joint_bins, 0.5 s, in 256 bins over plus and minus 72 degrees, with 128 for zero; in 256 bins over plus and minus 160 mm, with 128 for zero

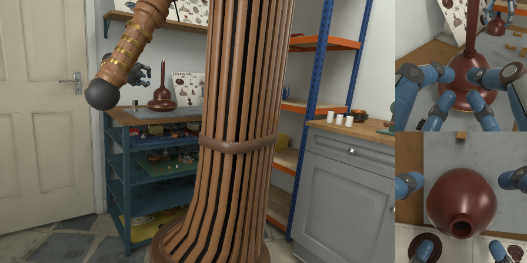R joints 81 93 -118 96 90 -62 -26, 554 -629 943, 0 0 -100, 76 65 0, 133, tips 0 -76 179, 77 0 179, 0 76 179, -76 0 179. L joints 87 32 -106 124 79 -52 91, 562 0 1067, 31 -90 -29, -60 -42 68, 29, tips 0 24 179, 25 0 179, 0 -24 179, -24 0 179. Torso joints 443. Base. Camera -639 834 1123, 66 -71 -24, -73 -69 6

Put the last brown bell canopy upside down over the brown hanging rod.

126 124 124 124 125 132 128 175 128 128 128 128 128 128 128 128 128 128 128 128 128 128 129 129 128 128 129 38 128 128 128 128 128 128 128 128 128 128 128 128 125 128 128 128
